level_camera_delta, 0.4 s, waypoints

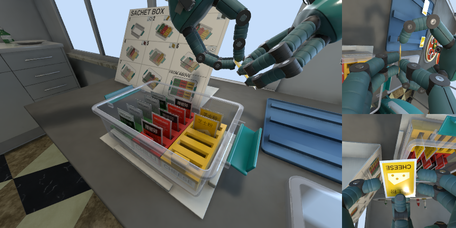R 133 71 233, -63 73 27, -40 0 -92, 51, tips 0 -34 131, 12 33 132, -12 33 132. L 111 47 242, 67 69 -29, 63 -73 -28, 0, tips 0 8 145, 12 -7 146, -12 -7 146. Base. Head 15 35. Camera 210, 0 58 81, 100 0 0

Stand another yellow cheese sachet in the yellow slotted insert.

R501498500500500500501t500500500i500501500m500501500 L500499500t500493496i500506497m500507497 B500500500 E500499
